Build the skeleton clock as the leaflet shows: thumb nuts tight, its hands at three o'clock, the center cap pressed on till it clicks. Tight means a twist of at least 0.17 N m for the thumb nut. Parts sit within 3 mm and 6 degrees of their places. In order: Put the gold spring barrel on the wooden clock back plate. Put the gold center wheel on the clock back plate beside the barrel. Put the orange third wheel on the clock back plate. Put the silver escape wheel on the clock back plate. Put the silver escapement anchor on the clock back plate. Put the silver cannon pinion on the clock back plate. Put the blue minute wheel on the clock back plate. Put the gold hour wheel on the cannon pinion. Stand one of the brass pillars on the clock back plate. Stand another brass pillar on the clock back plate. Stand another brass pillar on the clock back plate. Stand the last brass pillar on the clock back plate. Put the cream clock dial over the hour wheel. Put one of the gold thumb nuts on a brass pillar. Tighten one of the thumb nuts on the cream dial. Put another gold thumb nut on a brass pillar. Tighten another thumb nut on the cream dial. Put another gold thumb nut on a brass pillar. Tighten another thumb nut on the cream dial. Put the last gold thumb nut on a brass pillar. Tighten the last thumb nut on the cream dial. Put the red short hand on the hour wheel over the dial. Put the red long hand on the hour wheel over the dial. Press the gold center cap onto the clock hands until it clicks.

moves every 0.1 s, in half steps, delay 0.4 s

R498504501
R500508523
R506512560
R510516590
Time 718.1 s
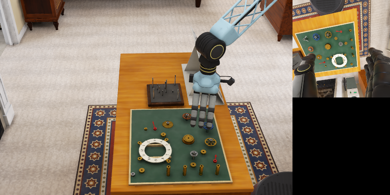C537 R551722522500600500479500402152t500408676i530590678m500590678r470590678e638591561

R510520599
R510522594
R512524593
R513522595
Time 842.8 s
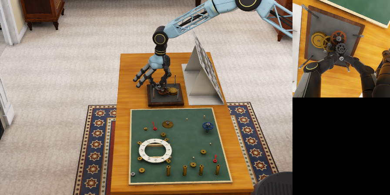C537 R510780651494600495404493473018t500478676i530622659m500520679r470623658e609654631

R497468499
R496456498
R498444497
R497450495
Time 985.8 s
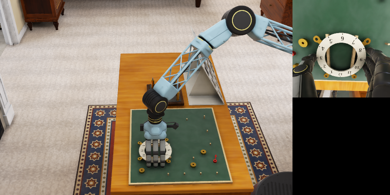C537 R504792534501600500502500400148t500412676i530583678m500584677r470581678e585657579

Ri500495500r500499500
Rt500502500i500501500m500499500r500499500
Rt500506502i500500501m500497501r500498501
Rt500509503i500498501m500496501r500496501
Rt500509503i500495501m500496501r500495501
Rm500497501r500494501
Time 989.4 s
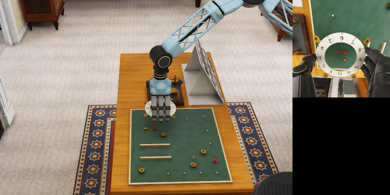C537 R511765582501600500503500400146t500413676i530577678m500582679r470575678e605637609

R513500576e534488538
R511500577e534490538
R510502578e533490536
R509500576e531490533
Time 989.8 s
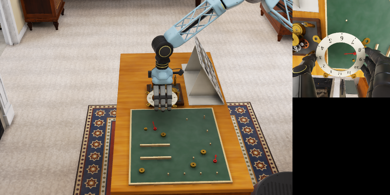C537 R514762599501600499504499400146t500413676i530577678m500582679r470575678e609635616

R511502577e531490533
R511502577e531492533
R512502579e531492533
R511502577e533494532
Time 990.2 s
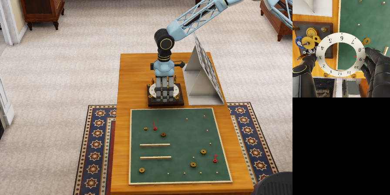C537 R516762615501600499504499400146t500413676i530577678m500582679r470575678e614637624

R512502579e532494530
R510504575e529496529
R507514561503500501500e522500524
R502526543e515502517
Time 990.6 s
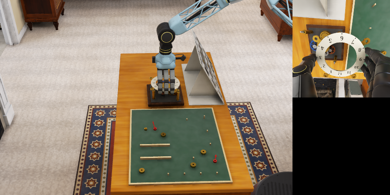C537 R519761628501600499504499400146t500413676i530577678m500582679r470575678e618638630

R500536519
R497538507
R497536499
R497530499
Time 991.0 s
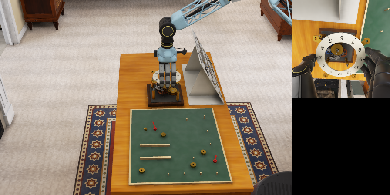C537 R521763642501600500504500400146t500413676i530577678m500582679r470575678e620641636

R497518499
hold
hold
hold
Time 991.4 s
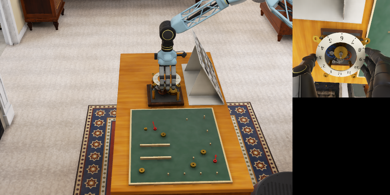C537 R521769643501600500504500400146t500413676i530577678m500582679r470575678e619645636

R497506502
R497508502
R497510502
R497510502
R497510502
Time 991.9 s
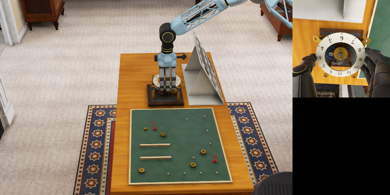C537 R521771643501600500504500400146t500413676i530577678m500582679r470575678e618645636

R498508501
hold
hold
hold
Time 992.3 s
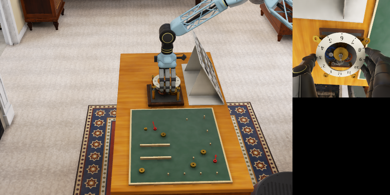C537 R521772644501600500504500400146t500413676i530577678m500582679r470575678e618646636

hold
R496504500
hold
R496506500
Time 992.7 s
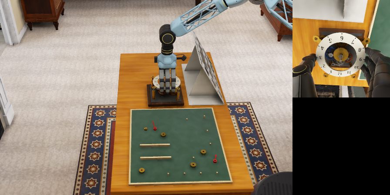C537 R521773644501600500504500400146t500413676i530577678m500582679r470575678e618646636

hold
R497506499
R497506499
R498508501
hold
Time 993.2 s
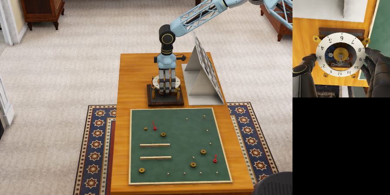C537 R520773644501600500504500400146t500413676i530577678m500582679r470575678e617647636

R498506501
hold
R497506499
R498506501
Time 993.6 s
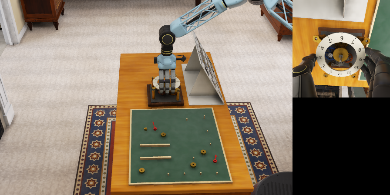C537 R520774644501600500504500400146t500413676i530577678m500582679r470575678e617647636

R498506501
hold
hold
R496506500
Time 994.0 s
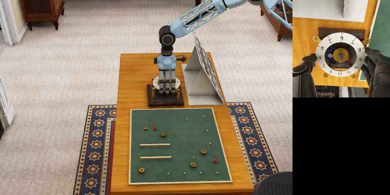C537 R520775643501600500504500400146t500413676i530577678m500582679r470575678e617647636

R497508502
R498508501
R498508501
R497508499
R496510500
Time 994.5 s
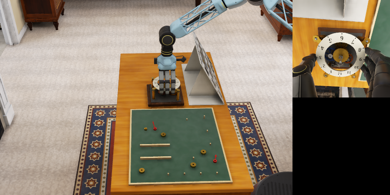C537 R520775644501600500504500400146t500413676i530577678m500582679r470575678e617648636

R496510500
R497508502
hold
hold
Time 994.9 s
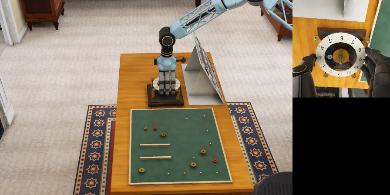C537 R520777644501600500504500400146t500413676i530577678m500582679r470575678e617649637

hold
R498504501t500503501i500497500m500499500r500497500
Rt500501500i500500501m500500501r500500501
Rt500499500i500501500m500501500r500501500
Ri500501500
R497504499t500499500i500501500m500501500r500501500
Rt500499500i500501500m500502500
Rt500497500i500505500m500505500r500505500
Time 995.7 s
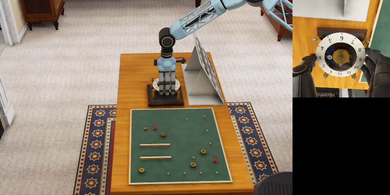C537 R520777644501600500504500400150t500411675i530579678m500584679r470577678e616649637

Rt500496501i500510500m500505500r500511500
Ri500506501m500504500r500506502
Rt500499500i500506500r500505501
Rt500501500r500504500
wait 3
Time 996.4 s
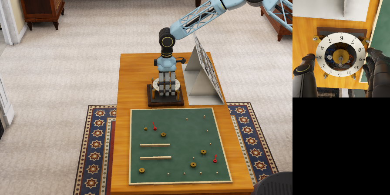C537 R520777644501600500504500400152t500407676i530589678m500591678r470587679e616649637

R498492501
R498478501
R498458501
R497444499
R496436498
R496442493
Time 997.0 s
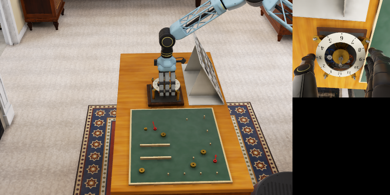C537 R520775644501600500504500400152t500407676i530591678m500590678r470591678e617648636

R496464493499500498500
hold
hold
hold
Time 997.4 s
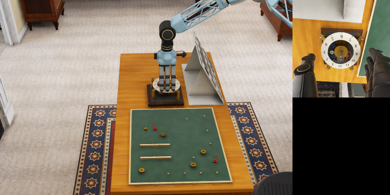C537 R520764643501600501504501400152t500407676i530591678m500590678r470591678e620641635

hold
R491496466t500504500i500497500m500497500r500496500
R485488432t500507500i500493500m500493500r500493500e503468477
R482492408500498500500t500509500i500491500m500491500r500491500
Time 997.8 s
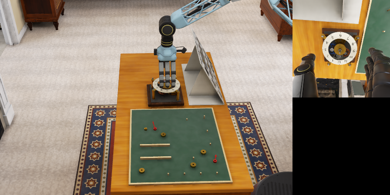C537 R520761642501600500504500400152t500407676i530591678m500590678r470591678e620640634

R486504410500496500500t500510499i500490499m500490499r500491499
R489514416t500509499i500490499m500490499r500490499
R489516416500496500500t500508500i500490500m500490500r500490500
R489514416t500507500i500490500m500490500r500490500
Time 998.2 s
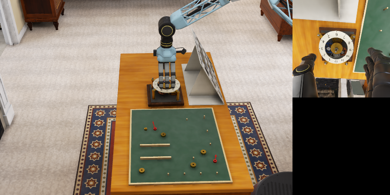C537 R518759631501600500504500400145t500414676i530583679m500583679r470583678e618637630

R487514417498496501500t500507500i500490500m500490500r500489500
R486512418498496501500t500507500i500489500m500489500r500489500
R487514417t500508500i500489500m500489500r500489500
R489522420t500508500i500489500m500489500r500489500e487492471
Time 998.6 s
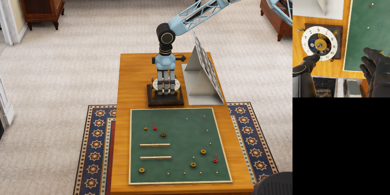C537 R517761614501600501507501400122t500424676i530570678m500570678r470571678e614635623

R492532428t500509500i500489500m500489500r500489500
R496538435t500509500i500488500m500489500r500488500
R495538438t500510500i500488500m500488500r500488500
R496538435t500510500i500488500m500488500r500488500
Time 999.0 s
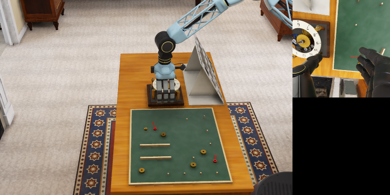C537 R515763600501600500508500400103t500431676i530558678m500558678r470559678e610635616

R495538438t500510500i500489500m500488500r500489500
R495538438t500510500i500489500m500489500r500489500
R496538439t500510500i500489500m500489500r500489500
R497538444t500511500i500495500m500494500r500495500
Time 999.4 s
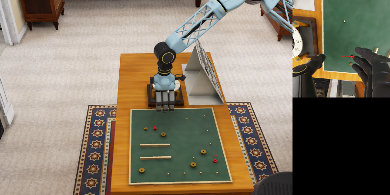C537 R515770586501600500508500400080t500442676i530544678m500545678r470544678e605638611

R498538450t500512500i500496500m500496500r500496500
R498538454t500512500
R497536455t500504500i500499500r500499500
R496530465t500503499i500497500m500498500r500497500
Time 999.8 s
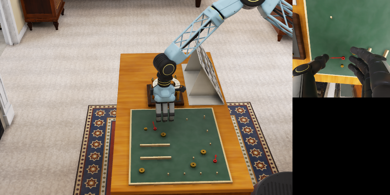C537 R515777574501600500508500400055t500453676i530531678m500531678r470531678e600641604

R496524477t500502500i500499500m500499500r500499500
R496520486t500506500
R495518487m500501500r500501500
R495514491t500503499i500499500m500499499r500499500
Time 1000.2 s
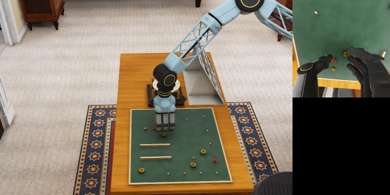C537 R515783564501600500508500400042t500463676i530529678m500529678r470529678e596644599

Rt500502500i500501500m500501500r500501500
hold
R498502501i500501500m500501500
hold
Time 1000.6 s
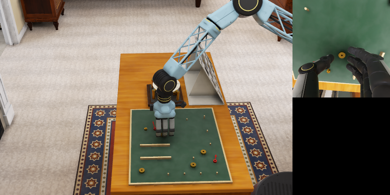C537 R514787561501600500508500400037t500468676i530528678m500528678r470528678e594646597

R497510499e506494506
R497524499
R497532499
R497526499
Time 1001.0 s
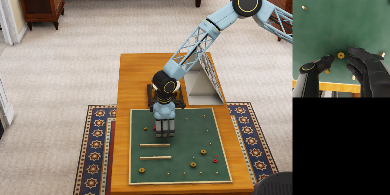C537 R514787561500600500508500400036t500469676i530529678m500528678r470529678e594646597

R497514499
R498506501
R498504501
hold
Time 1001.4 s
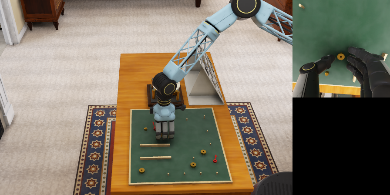C537 R514791561501600500508500400036t500469676i530529678m500528678r470529678e593649598

hold
R498502501
R497500502
R497500502
hold
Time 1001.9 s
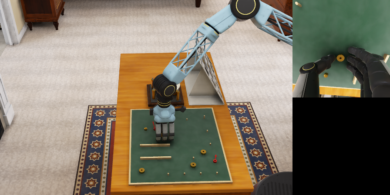C537 R514791561500600500508500400036t500469676i530529678m500528678r470529678e593649598

hold
Rt500502500i500498500m500499500r500499500
Rt500506500i500495500m500495500r500495500
hold
Rt500505500i500495500m500495500r500495500
Rt500505500i500495500m500495500r500495500
Rt500505500i500495500m500496500r500495500
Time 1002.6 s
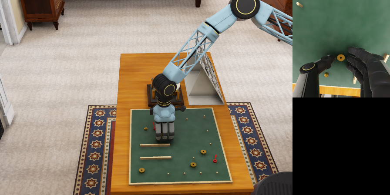C537 R514791561500600500508500400033t500471676i530527678m500527678r470528678e593649598

Rt500505500i500495500m500495500r500495500
Rt500500499i500495500m500501500r500495500
Rt500500499i500495500r500495500
Ri500495500r500495500
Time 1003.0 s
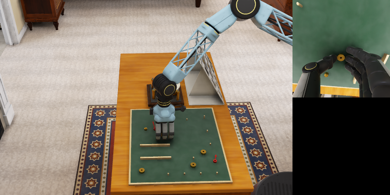C537 R514791561500600500508500400022t500476676i530521678m500522678r470522678e593649598

Ri500495500m500499500r500495500
Ri500495500m500499500r500495500
Ri500495500r500495500
Ri500495500r500495500
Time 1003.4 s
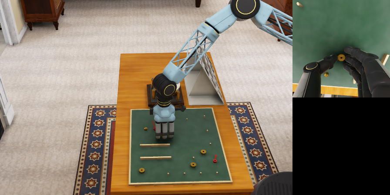C537 R514791561500600500508500400022t500477676i530515678m500523678r470515678e593649598

Ri500499500r500500499
Rt500504499i500500499m500497499r500500499
R498498501t500506498i500499499m500496499r500499499
R498492501
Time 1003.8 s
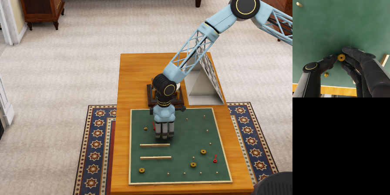C537 R514791561500600500508500400022t500477676i530510678m500522678r470510678e593649598

R497486499m500496499
R497484499m500495499
R496482500t500503499
R497476502m500494498
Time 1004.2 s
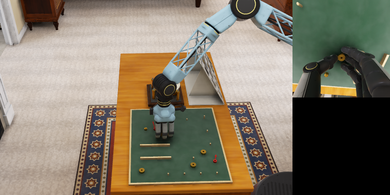C537 R514790561500600500508500400020t500479675i530508677m500522678r470509677e594648598

R496474505
R496472505
R497480507
hold
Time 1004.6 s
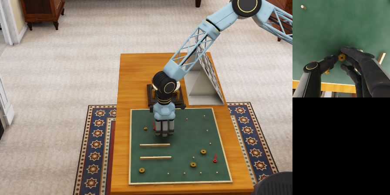C537 R514786561500600500508500400020t500480675i530508677m500522679r470508677e595646598

hold
R497504499
hold
R497500502500498500500
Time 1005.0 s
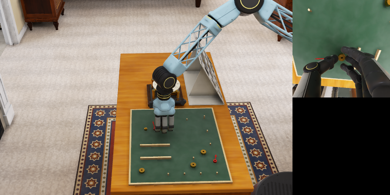C537 R514781562500600500508500400019t500480675i530508677m500522678r470508677e597643598

R491484520499488498500
R485464537497478499500
R482452551497472499500
R482452555497470499500
R483464569496468498500
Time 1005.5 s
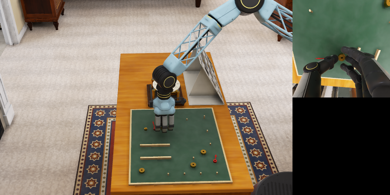C537 R514781562500600500509500400019t500480675i530508677m500522678r470508677e597643599

R484476589496464498500
R484482601496462498500
R482480602495460499500e531514568
R483482599496460498500e529516564
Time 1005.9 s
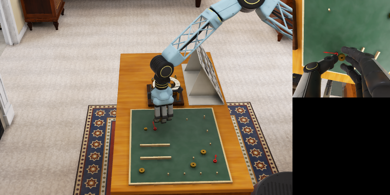C537 R510771572501600498529498404019t500480675i530508677m500522678r470508677e601642608

R484484601497462499500e527516556
R483484599497462499500
R483486596497462499500
R486492581496466498500
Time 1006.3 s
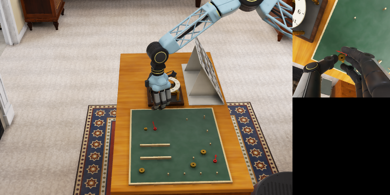C537 R507766591503600496553495415019t500480675i530508677m500522678r470508677e605648621

R489500563497472499500t500503500i500499500m500498500
R490504550497476499500t500502500r500499500
R492504549500478500500t500499502i500499501m500500501r500499501
R491506552499478498500t500501502m500497501r500499501
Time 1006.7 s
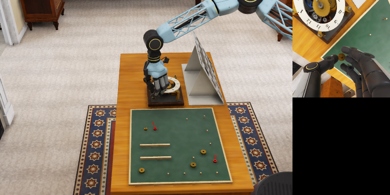C537 R505762610505600495574493433014t500481674i530508677m500518677r470508677e607654628

R492510549499478498500t500502501r500499501
R494512541498486501500t500504500m500495500
R499514529500494500500t500505500m500495500
R500514523t500505500m500495500
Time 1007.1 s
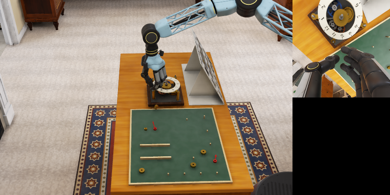C537 R503762622507600494585491448012t500482676i530507678m500517678r470507678e607659631

R498512520t500505500m500495500
R498510515t500501500m500499500
Rt500503499i500498499m500498499r500498499
Rt500505498i500497499m500497499r500497499
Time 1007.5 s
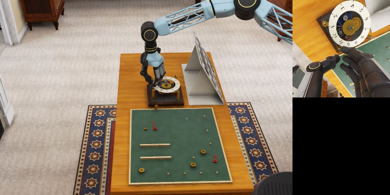C537 R503764629508599493588490454001t500487676i530507678m500512678r470507678e607663633

Rm500497499
hold
R498504489502500503500t500502499i500501500m500498499r500501500
R500504469506500506500t500496499i500507500m500503499r500507500
